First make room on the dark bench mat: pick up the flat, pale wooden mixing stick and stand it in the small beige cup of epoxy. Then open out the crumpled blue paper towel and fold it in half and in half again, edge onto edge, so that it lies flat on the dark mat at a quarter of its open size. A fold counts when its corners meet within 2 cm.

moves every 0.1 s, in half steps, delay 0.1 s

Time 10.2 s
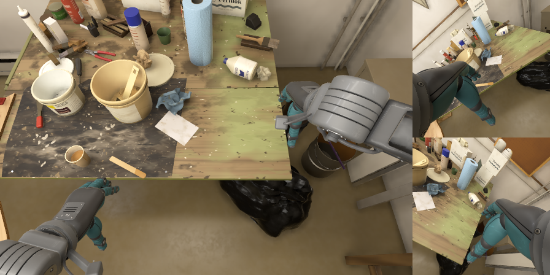C562 R543619324500600500503500600096t515488623i521606624m504606625r487607622e619582251 L443633275500600500497500400096t515512623i521394624m504394625r487393622e418640185

hold
B505500500
B517500500
B533500500
B548500500
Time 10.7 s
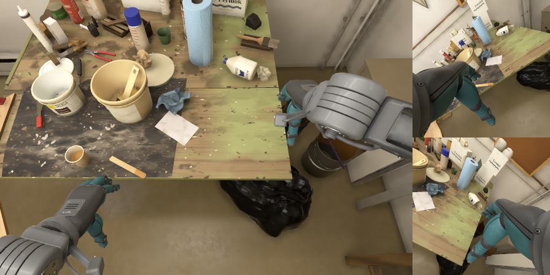C562 R543619327500600500503500600096t515488623i521606624m504606625r487607622e619583253 L443633278500600499497499400096t515512623i521394624m504394625r487393622e418640187

B557499500
B560499500
B556500500
B547500500
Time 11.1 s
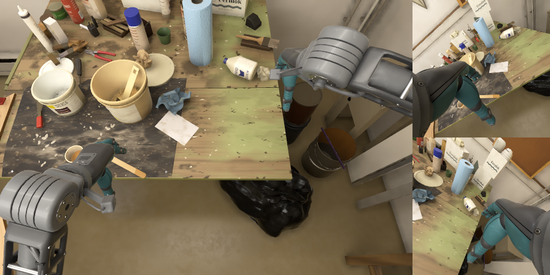C562 R544619350500600500503500600096t515488623i521606624m504606625r487607622e620582274 L444633302500600500497500400096t515512623i521394624m504394625r487393622e419640208

B533500500
B516500500
hold
hold
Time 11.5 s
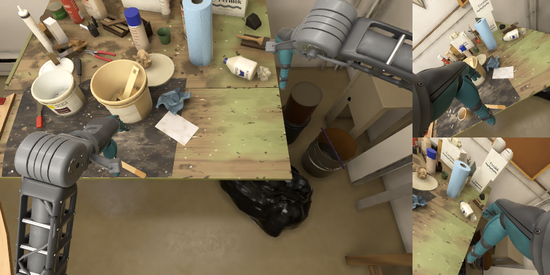C562 R544618363500600500503500600096t515488623i521606624m504606625r487607622e620583288 L444632314500600500497500400096t515512623i521394624m504394625r487393622e419640223

hold
hold
hold
hold
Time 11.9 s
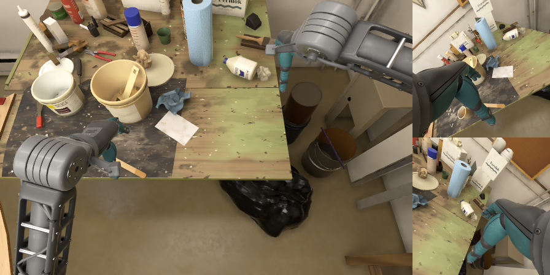C562 R544619362500600500503500600096t515488623i521606624m504606625r487607622e620583288 L444633313500600500497500400096t515512623i521394624m504394625r487393622e419640222

hold
Li499500500m500505500r500501500
Li497500500m500529496r500518501
Li496500500m501553477r501547490
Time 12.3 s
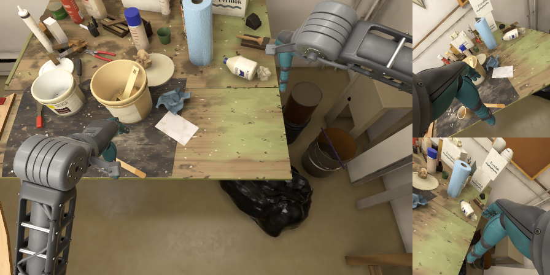C562 R544619362500600500503500600096t515488623i521606624m504606625r487607622e620582288 L444633313500600500497500400096t515512623i521394624m504397625r487394622e419640222

Li495500500m502552460r502562461
Lm502531456r502544450
Lm501510472r502517457
Lm500501489r501502480
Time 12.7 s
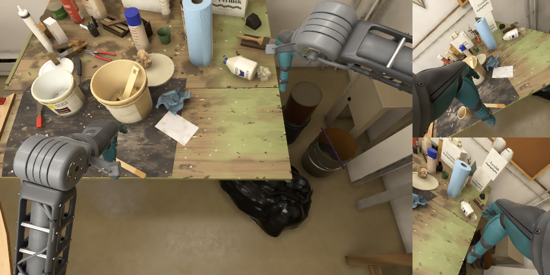C562 R544619362500600500503500600096t515488623i521606624m504606625r487607622e620582288 L444633313500600500497500400071t515512623i515395624m506456578r490460573e419640222

Lm500500496
Lr500500498
hold
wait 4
L489512506500504500500t500496502i500507502
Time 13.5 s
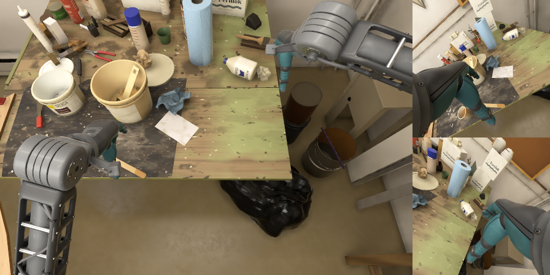C562 R544619362500600500503500600096t515488623i521606624m504606625r487607622e620582288 L444633313500600500497500400072t515512623i515395624m506456574r490460566e419640222

L478526514500510500500t500489502i500510502
L461546525500518500500t500487501i500509501
L450560534500526500500t500488501i500510499
L443570537500528500500t500493500i500511491
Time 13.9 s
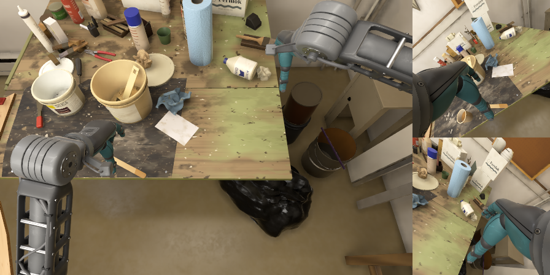C562 R544619362500600500503500600096t515488623i521606624m504606625r487607622e620582288 L439639316500600500488500401056t515502625i515405625m506456574r490460566e420643222

L441570538500530500500i500513486
L440572540501530502500t500500497i501511484
L440572540501530502500t500495493i501510490
L442572540501528502500t501490486i501505496
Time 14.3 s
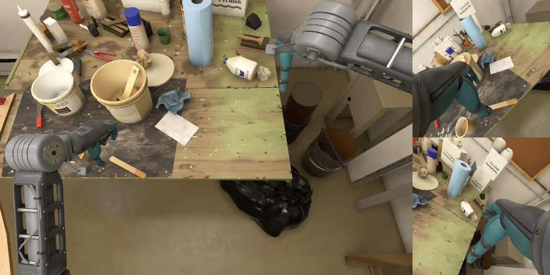C562 R544619362500600500503500600096t515488623i521606624m504606625r487607622e620582288 L427653324500600500468500405041t515496624i516422610m506456574r490460566e421645223

L447570536500526500500t501489484i501505500
L460570526501520502500t500490488i500503500
L475570517501512502500t500495497i500501500
L489570506t499496500i501506498m500501499r500500499
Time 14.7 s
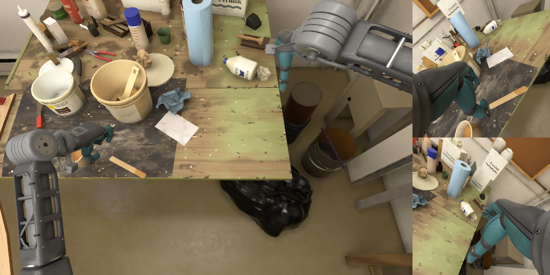C562 R544619362500600500503500600096t515488623i521606624m504606625r487607622e620582288 L417667331500600500453500412025t516482607i517428608m506456574r490460566e422644228

L497566502500502500500t500498499i500501500m500501500r500501500
L500552500t500497497i500504499r500500499
L500536500t501491496i501507498m500500497r500500497
L500518500t501499500i500498501m500500501r500500501
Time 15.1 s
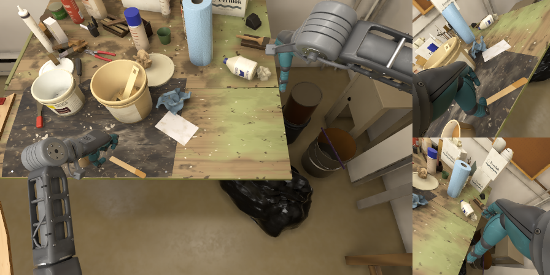C562 R544619362500600500503500600096t515488623i521606624m504606625r487607622e620582288 L417679332500600500451500413019t516478606i517432607m506457574r490460565e424648228

Li499495501
Lr500500502
hold
hold
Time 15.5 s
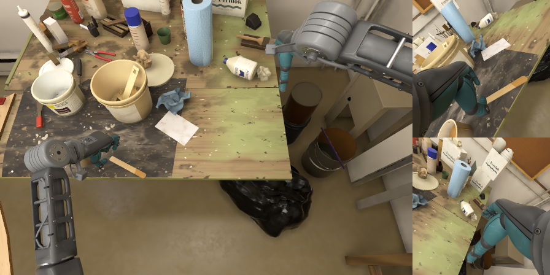C562 R544619362500600500503500600096t515488623i521606624m504606625r487607622e620582288 L416680332500600500452500413020t517478607i517428608m506457575r490460566e424649228

L500516500
L500532500
L502548499
L503552500
L501550502
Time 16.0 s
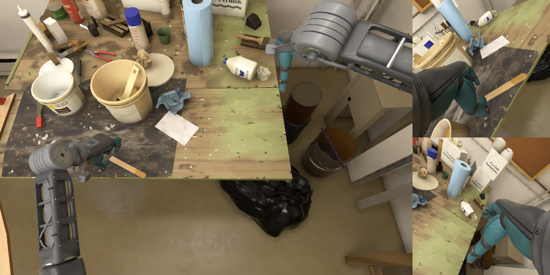C562 R544619362500600500503500600096t515488623i521606624m504606625r487607622e620583288 L417686332500600500452500413020t517478607i517428608m506457575r490460566e425651227

L501542502
L500524500
hold
hold
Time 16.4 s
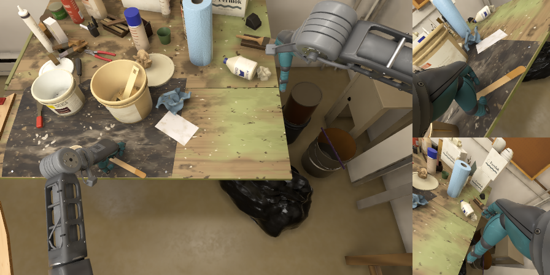C562 R544619362500600500503500600096t515488623i521606624m504606625r487607622e620583288 L417694332500600500452500413020t517478607i517428608m506457575r490460566e427654227

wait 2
L500504500
L500508500
L500512500
L500512500
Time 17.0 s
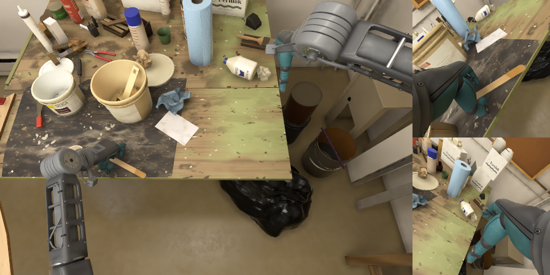C562 R544619362500600500503500600096t515488623i521606624m504606625r487607622e620583288 L417695332500600500452500412020t517478607i517428608m506457575r490460566e427654227

L500512500
L500512500
L500512500
L500500500
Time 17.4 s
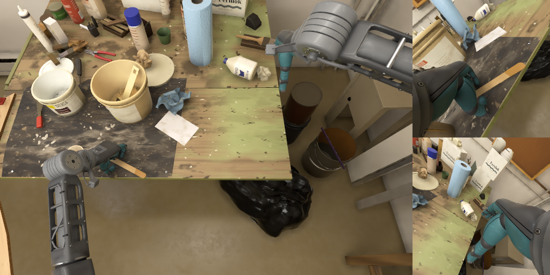C562 R544619362500600500503500600096t515488623i521606624m504606625r487607622e620582288 L417697332500600500452500412020t517478607i517429607m506457575r490460566e428655227

hold
Lt499500500i500500501
hold
hold
hold
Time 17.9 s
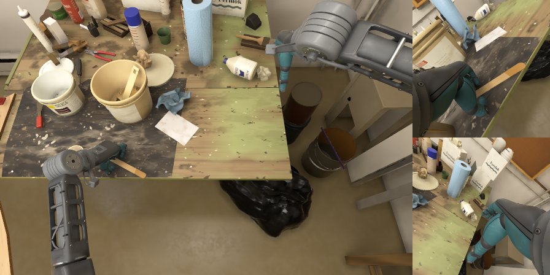C562 R544619362500600500503500600096t515488623i521606624m504606625r487607622e620583288 L417697332500600500452500412020t516478606i517429607m506457575r490460566e428655227

Lt501496500i500503501
L500500497t501495500i501505500
hold
Li500505500
Lt500498500i500505500
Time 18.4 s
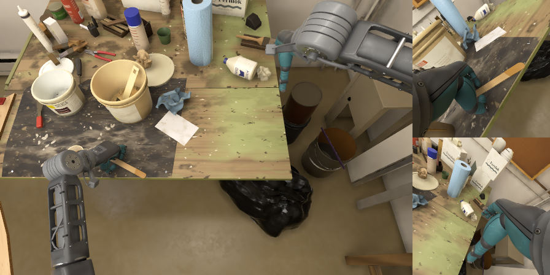C562 R544619362500600500503500600096t515488623i521606624m504606625r487607622e620583288 L417697331500600500452500412013t517473606i518433608m506457575r490460566e428655227

Li500505500
Lt500497500i500505500
Lt500497500i500505500
Lt500496500i500505500
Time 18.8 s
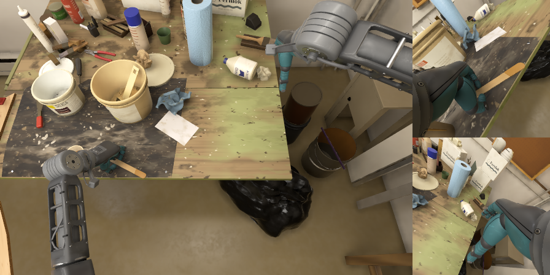C562 R544619362500600500503500600096t515488623i521606624m504606625r487607622e620583288 L417697332500600500452500412007t517471607i518439608m506457575r490460566e428655227

Lt500496500i500505500
L500502500t500500499i500501499
Lt501497497i501504497m500500498r500500498
Lt501496497i501505497m500500497r500500497
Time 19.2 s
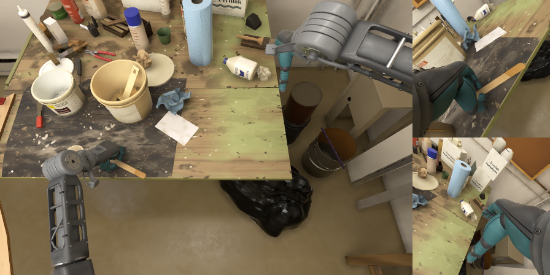C562 R544619362500600500503500600096t515488623i521606624m504606625r487607622e620582288 L417697332500600500452500412006t517470607i518441608m506457575r490460566e428655227

L500502500m500500497r500500497
Lm500500497r500500497
Lm500500497r500500497
Lt500497498m500500497r500500497
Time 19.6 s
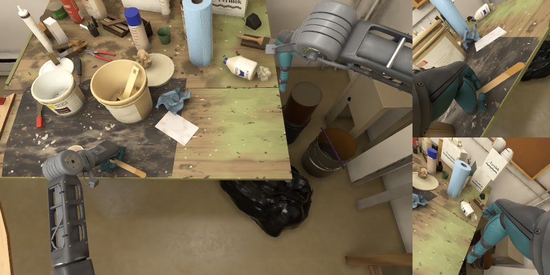C562 R544619362500600500503500600096t515488623i521606624m504606625r487607622e620582288 L417697332500600500452500412005t518469607i518440608m506457571r490460562e428655227

hold
Lm500500497r500499497
hold
Lm500500497r500499498
hold
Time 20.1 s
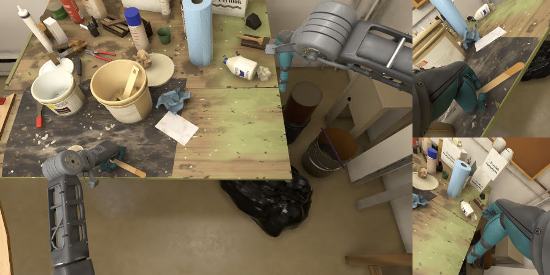C562 R544619362500600500503500600096t515488623i521606624m504606625r487607622e620583288 L417696332500600500452500412005t518469607i518440608m506457567r490459558e428655227

Lm500499498r500499498
hold
L500500500
L500498500m500499498r500499500
L500492500
L500482500501498502500
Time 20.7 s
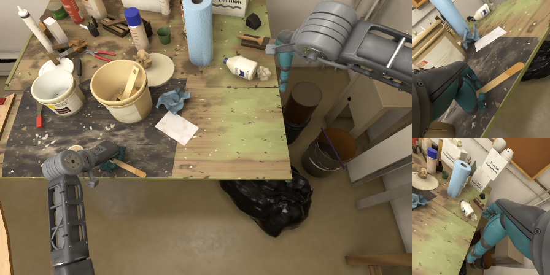C562 R544619362500600500503500600096t515488623i521606624m504606625r487607622e620583288 L417696332500600500452500412005t518469607i518440608m506456564r490458556e428655227

L499466498502498506500
L496450498508498514500
L494434499512498521500
L492422499514498527500
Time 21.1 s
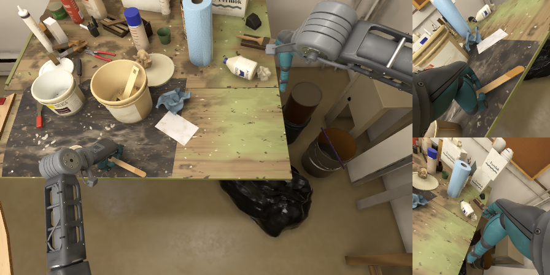C562 R544619362500600500503500600096t515488623i521606624m504606625r487607622e620582288 L416689332494600503453500412006t518469607i518440608m506455562r490457556e425652224

L489418499516498531500
L484422499517498532500
L482430499516496533500
L477432500516496533500
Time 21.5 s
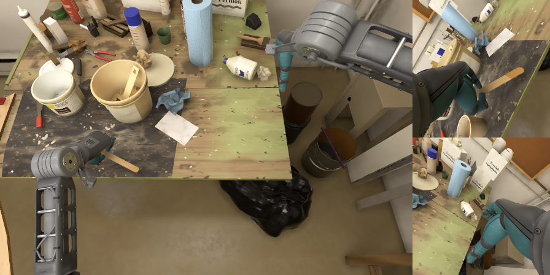C562 R544619362500600500503500600096t515488623i521606624m504606625r487607622e620583288 L413675332476596513454500411006t518469607i518440608m506455562r490457556e423649220

L471434502517498535500
L464438503517498535500
L461444502516498533500
L458448505516496533500
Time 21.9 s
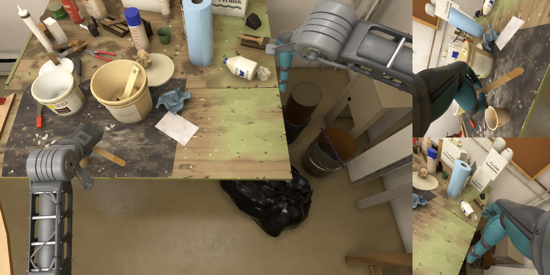C562 R544619362500600500503500600096t515488623i521606624m504606625r487607622e620583288 L407661332454586523456500410006t518469607i518440608m506455562r490457556e422647216

L452454507516496533500
L448462508514496535500
L442472507514498535500
L437480511514498535500
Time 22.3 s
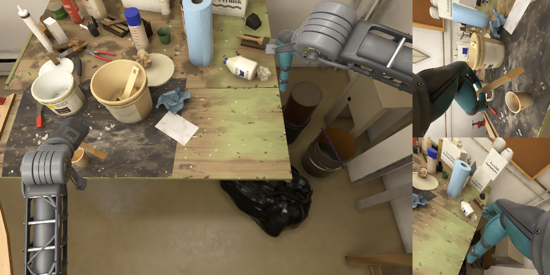C562 R544619362500600500503500600096t515488623i521606624m504606625r487607622e620583288 L395650334433568531458500409006t518469607i518440608m506455562r490457556e422646214

L433482512514498535500
L430482514514498535500
L433486512515498532500
L446490509511498524500
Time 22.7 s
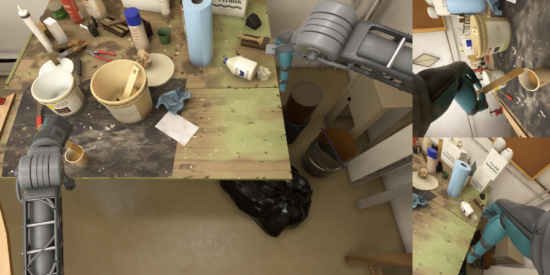C562 R544619362500600500503500600096t515488623i521606624m504606625r487607622e620583288 L383646337421550535459500409006t518469607i518440608m506455562r490457556e422647214

L467494506507498515500
L484496505503498508500
hold
L500500500
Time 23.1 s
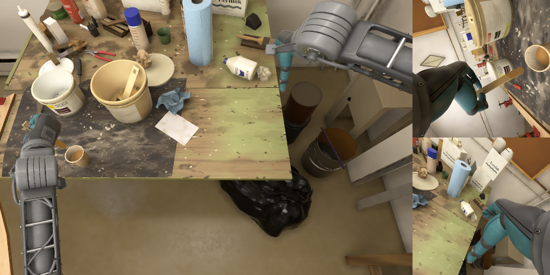C562 R544619362500600500503500600096t515488623i521606624m504606625r487607622e620582288 L375644339415538537460500408006t518469607i518440608m506455562r490457556e422648215

hold
L502500499t498496497i501507496m500500501
L508502497t499490494i502512492m500500502r500501501
L518504494t500483490i504518488
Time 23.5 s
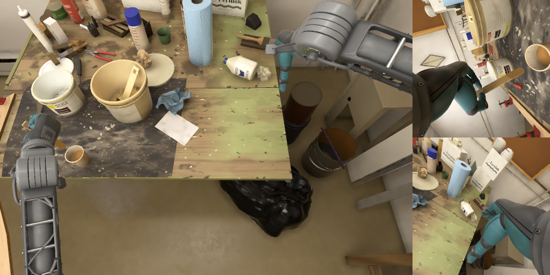C562 R544619362500600500503500600096t515488623i521606624m504606625r487607622e620582288 L375644338415538537461500408006t517469607i518440608m506455563r490457556e422648215

L531508488t502480488i505521486
L539514485t502479487i505522485m500500499r500499500
L533528487r500499499
L521540491t503478486
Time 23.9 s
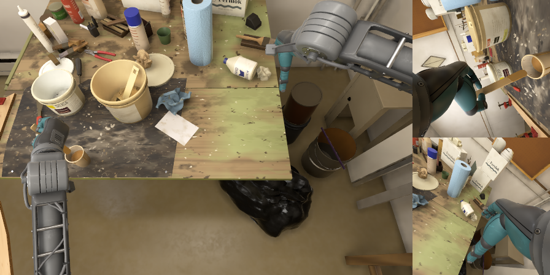C562 R544619362500600500503500600096t515488623i521606624m504606625r487607622e620583288 L381646336415537537460500408005t516469608i518441608m506455564r490457557e424651212

L510550497
L504552499
L502554499t503477483i504519488
L500552500t501478485i502514494
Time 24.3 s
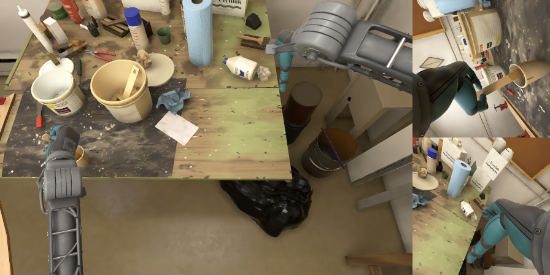C562 R544619362500600500503500600096t515488623i521606624m504606625r487607622e620583288 L383656335415538537461500408002t518470610i520450600m506455563r490457556e428656210

L502546499t500497498i498494507m500500502r500501501
L501534502t500510503i497484510m500502504r500501505
L500522500t499520502i495471510m500501507r500503506
L498512501t499519500i496474508m500500504r500502507
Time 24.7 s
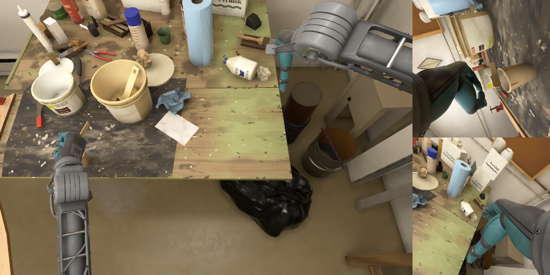C562 R544619362500600500503500600096t515488623i521606624m504606625r487607622e620582288 L383664335415538537461500408000t517467608i520447603m506456566r490458559e430660209

Lt498512500i497482503m500500506r500501505
L500502500t499505499m500500505
Lr500500502
hold
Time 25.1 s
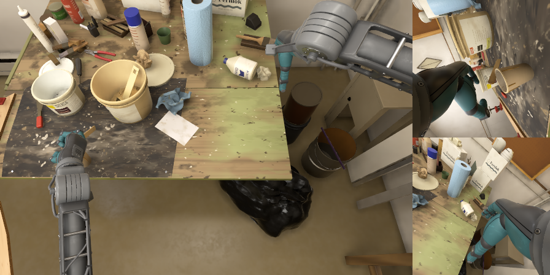C562 R544619362500600500503500600096t515488623i521606624m504606625r487607622e620582288 L383665335415538537461500408027t516483608i516424608m506457573r490460565e431660209

Lt500500499
hold
hold
L509492495
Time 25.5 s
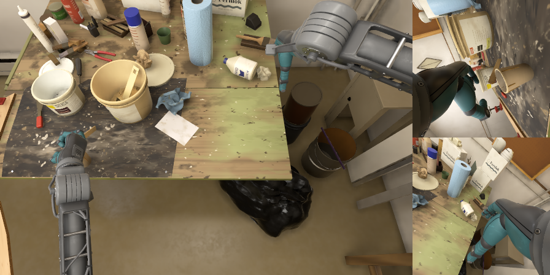C562 R544619362500600500503500600096t515488623i521606624m504606625r487607622e620583288 L383665335415538537461500408028t516483607i516423608m506456574r490460566e431661209

L518484491
L535470486
L548458480
L560446479
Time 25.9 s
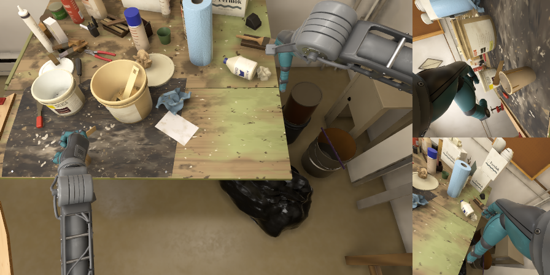C562 R544619362500600500503500600096t515488623i521606624m504606625r487607622e620583288 L389660333415538537460500408028t516483607i516423608m506456574r490460566e432661207

L565442480501498494500
L565448490499496486500
L565458502499494476500
L565468512498492468500
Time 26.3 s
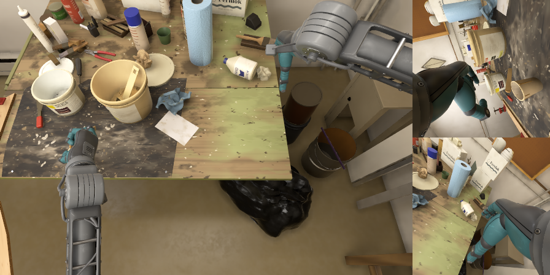C562 R544619362500600500503500600096t515488623i521606624m504606625r487607622e620583288 L401651330417543535462502408028t516483607i516423608m506456574r490460566e432662207

L566474517497492464500
L566476520497492464500
L565476518497490464500
L565476518499490463500
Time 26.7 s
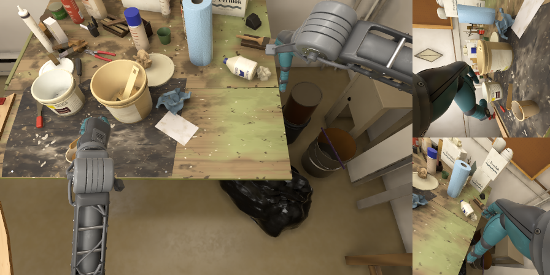C562 R544619362500600500503500600096t515488623i521606624m504606625r487607622e620582288 L414647333427562530469509405028t516483607i516423608m506456574r490460566e431661217

L566478520499490463500
L565482525500488464500
L565486531500486467500
L562492540503482468500
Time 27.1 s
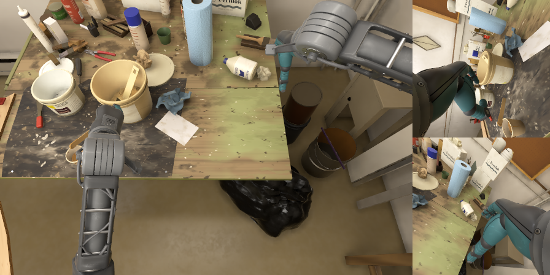C562 R544619362500600500503500600096t515488623i521606624m504606625r487607622e620582288 L430643337445580523481515403028t516483607i516423608m506456574r490460566e433660233

L563498548504478469500
L563502552506476472500
L565504554505474474500
L563504555505474474500
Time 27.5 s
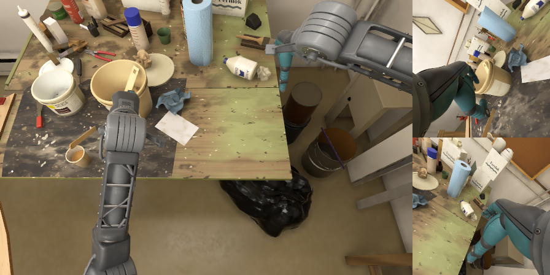C562 R544619362500600500503500600096t515488623i521606624m504606625r487607622e620582288 L441643345457588518498519402028t516483607i516423608m506456574r490460566e438660244

L563504555505476474500
L563506555506476475500
L561510556506474475500
L554518562506472478500
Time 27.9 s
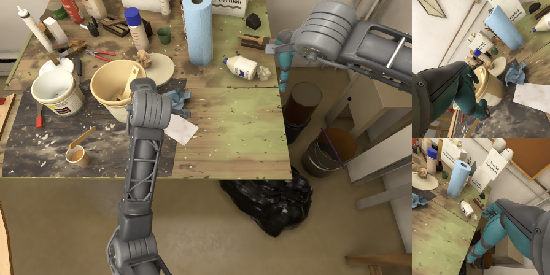C562 R544619362500600500503500600096t515488623i521606624m504606625r487607622e620582288 L456645357473595514522521405028t516483607i516423608m506456574r490460566e452661261

L543530571506472482500
L533542578506472485500
L528552582506470488500
L528554585504470489500
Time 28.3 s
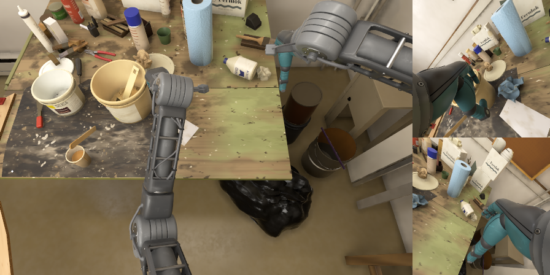C562 R544619362500600500503500600096t515488623i521606624m504606625r487607622e620582288 L463651370481597513540520411028t516483607i516423608m506456574r490460566e461660269

L526556586505470491500
L525554584505470491500
L524554580505472491500
L520542565505478491500
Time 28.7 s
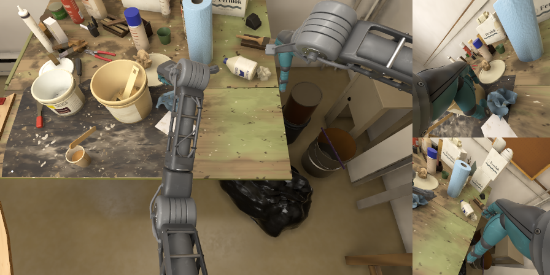C562 R544619362500600500503500600096t515488623i521606624m504606625r487607622e620582288 L469662387485598511560518422028t516483607i516423608m506456574r490460566e474655278

L513530546505484494500
L504514522
L501506507
hold
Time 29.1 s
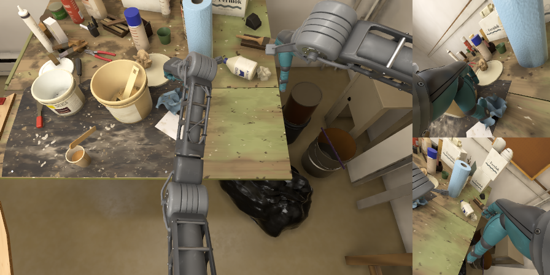C562 R544619362500600500503500600096t515488623i521606624m504606625r487607622e620582288 L471667395488599512568517428028t516483607i516423608m506456574r490460566e481649284

hold
hold
Lt500501501i500499502m500500501
Lt502505508i500493510m499499512r500501505
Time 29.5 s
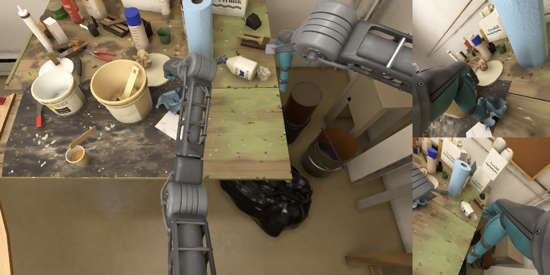C562 R544619362500600500503500600096t515488623i521606624m504606625r487607622e620583288 L471667395488598513567517428028t516483607i516423608m506456574r490460566e481649284

Lt503513515i502482516m498488533r499498526
Lt498523515i503478513m498459546r498471551
Lt498523508i504484506m499446537r497443549
Lt498514502i504493502m500456517r499442527
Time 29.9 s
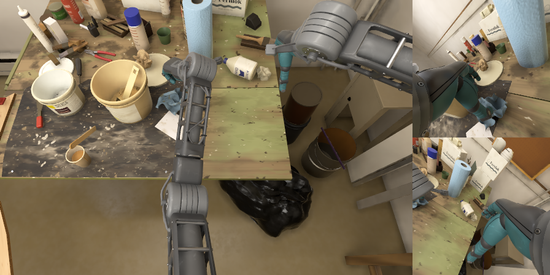C562 R544619362500600500503500600096t515488623i521606624m504606625r487607622e620583288 L471667395488598513567517428070t516502623i518401624m504432618r489448608e481649284

Li502495499m500473502r500460504
Lt500502499i501497499m500488499r500482498
hold
Lm500498500
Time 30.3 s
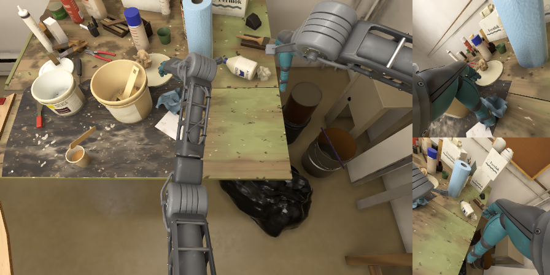C562 R544619362500600500503500600096t515488623i521606624m504606625r487607622e620583288 L471667395488598513567517428096t516511623i521397625m504394625r488394622e481649284

hold
hold
hold
hold
